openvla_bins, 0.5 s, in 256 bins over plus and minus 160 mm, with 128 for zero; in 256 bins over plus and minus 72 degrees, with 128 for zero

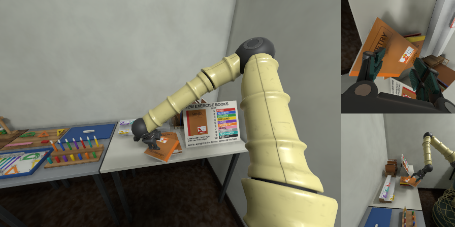R -84 165 719, 17 45 88, 10 -89 44, 68. Base. Head -29 28. Camera 606, 0 -88 -47

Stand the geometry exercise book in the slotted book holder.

113 166 70 168 150 132 112 128 128 128 128 128
